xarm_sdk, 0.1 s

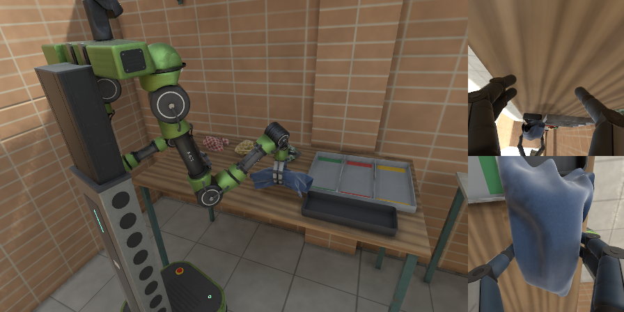R 479 -381 131, -1 0 -100, -96 -28 1, 82, tips 0 -50 145, 12 50 147, -12 49 147. L 384 38 70, 15 -51 -85, 95 30 -2, 92, tips 0 55 145, 12 -54 147, -12 -54 147. Base. Camera -375 -928 771, 63 62 -47, 66 -74 -8
right.set_servo_cartesian([479.5, -381.3, 130.7, 179.7, 0.2, -73.6])
right.set_gripper_position(555)
right.move_thumb(0.0, -49.7, 145.2)
right.move_index(11.5, 50.3, 146.6)
right.move_middle(-11.5, 49.2, 146.9)
left.set_servo_cartesian([384.1, 37.6, 70.5, -179.0, 32.2, 108.1])
left.set_gripper_position(621)
left.move_thumb(0.0, 55.2, 145.4)
left.move_index(11.5, -54.0, 146.8)
left.move_middle(-11.5, -54.1, 146.7)
base.move(0.0, 0.0, 0.0)

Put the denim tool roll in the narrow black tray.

right.set_servo_cartesian([489.1, -422.7, 132.7, 179.6, 0.0, -73.7])
right.set_gripper_position(457)
right.move_thumb(0.0, -34.9, 144.6)
right.move_index(11.5, 37.1, 146.5)
right.move_middle(-11.5, 37.1, 146.8)
left.set_servo_cartesian([384.1, 37.8, 70.5, -179.0, 32.2, 108.2])
left.set_gripper_position(625)
left.move_thumb(0.0, 55.5, 145.4)
left.move_index(11.5, -54.4, 146.7)
left.move_middle(-11.5, -54.5, 146.7)
